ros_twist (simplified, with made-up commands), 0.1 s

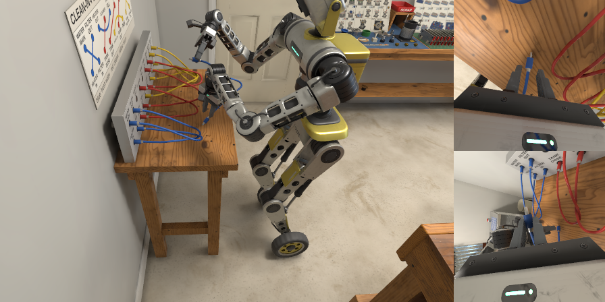R 445 -203 1050, 42 75 -50, 30 -64 -71, 15. L 411 -100 851, 14 -14 -98, 62 -76 20, 31. Base. Camera 512 921 1590, -14 -71 -69, -99 15 4

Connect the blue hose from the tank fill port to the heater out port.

right_twist: {linear: {x: 0.000, y: 0.000, z: 0.000}, angular: {x: 0.00, y: 0.00, z: 0.00}}
right_gripper: {position: 0.000}
left_twist: {linear: {x: 0.011, y: -0.044, z: -0.130}, angular: {x: -0.12, y: 0.01, z: 0.18}}
left_gripper: {position: 0.034}
cmd_vel: {linear: {x: 0.000, y: 0.000}, angular: {z: 0.00}}
